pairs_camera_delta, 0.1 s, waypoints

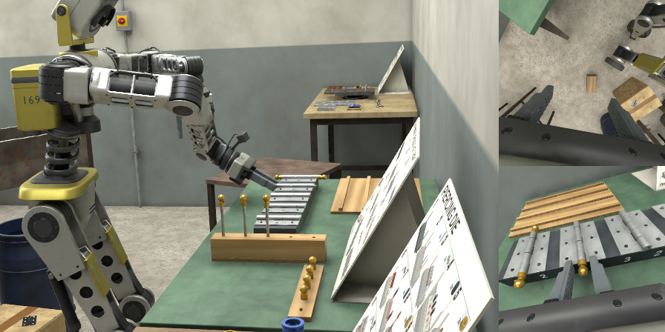R 64 51 1901, 87 49 -6, -19 22 -96, 26. L -166 -104 2157, 5 98 22, -96 10 -25, 88. Base. Camera 511, -5 -97 -22

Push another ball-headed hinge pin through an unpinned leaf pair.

R: position x=-5 y=-10 z=-2 rotation rx=+0.0 ry=-0.2 rz=+0.1 | L: position x=+0 y=+0 z=+0 rotation rx=+0.2 ry=-0.1 rz=-0.1 grip=+10 | base forward=+0 left=+0 turn_left=+0.0
